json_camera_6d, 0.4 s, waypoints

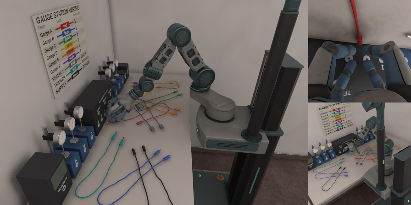R -234 70 1146, -74 64 20, -30 -5 -95, 28, tips 0 -24 158, 24 0 157, 0 24 158, -24 0 158. Base. Camera 1566, 0 -85 -52
{"arm": {"position": [-0.234, 0.070, 1.146], "rotation": [0.601, 0.765, -0.231, -0.302, -0.050, -0.952], "gripper": 0.028, "thumb": [0.000, -0.024, 0.158], "index": [0.024, 0.000, 0.157], "middle": [0.000, 0.024, 0.158], "ring": [-0.024, 0.000, 0.158]}, "base": [0.000, 0.000, 0.000]}

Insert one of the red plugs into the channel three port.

{"arm": {"position": [-0.232, 0.095, 1.162], "rotation": [0.637, 0.746, -0.197, -0.252, -0.041, -0.967], "gripper": 0.028, "thumb": [0.000, -0.023, 0.157], "index": [0.023, 0.000, 0.157], "middle": [0.000, 0.024, 0.157], "ring": [-0.024, 0.000, 0.157]}, "base": [0.000, 0.000, 0.000]}
